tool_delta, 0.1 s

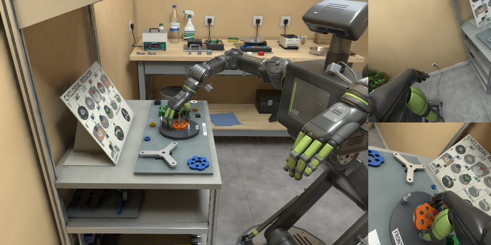R -17 567 1089, 0 100 1, -86 1 -51, 63, tips 15 6 125, 24 85 125, 6 85 125, -10 43 56, -22 42 51. L 277 356 508, 0 100 0, 94 -1 34, 96, tips 15 12 123, 21 -106 124, 4 -106 125, -13 -107 122, -28 -104 102. Base. Camera 618, 0 46 89, 100 -1 0

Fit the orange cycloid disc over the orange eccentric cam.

R500500504500500500486t502535494i499482498m499485497r500500500l501500500 L500500500 B500500500
